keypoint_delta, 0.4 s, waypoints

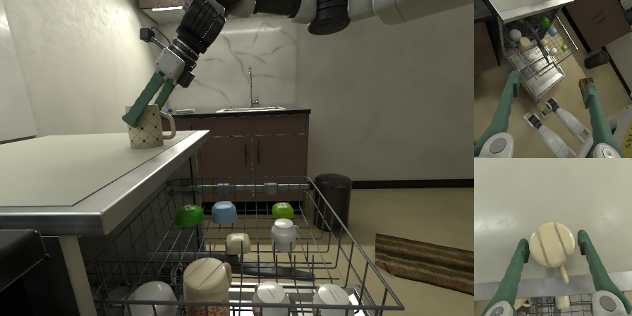R -225 31 539, -64 77 2, 3 0 100, 94. L 210 -208 52, -19 73 66, 73 -34 59, 124. Camera 952, -1 25 97, 100 4 0

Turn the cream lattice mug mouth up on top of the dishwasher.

R530551501439418497436419497 L500500500
